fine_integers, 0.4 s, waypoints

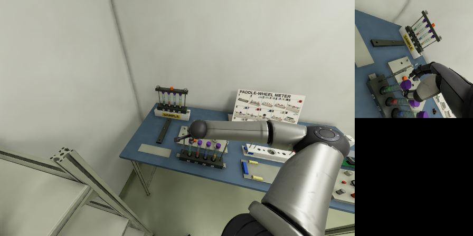R 465 -264 1032, 1 -6 -100, 93 -37 3, 33, tips 12 17 105, 20 62 105, 5 62 105, -9 34 55. Base. Head -24 40. Camera 129 -37 1507, 70 -31 -64, -41 -91 0
46533,-26420,103157,25557,17307,-400,3290,1201,1673,10464,2009,6206,10505,499,6239,10537,-856,3404,5483,0,0,0,-4199,6956

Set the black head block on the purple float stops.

45815,-27315,111038,21408,22050,-460,5429,1301,573,10464,2009,7306,10505,499,7239,10537,-855,3400,5567,5,12,3,-4199,6947
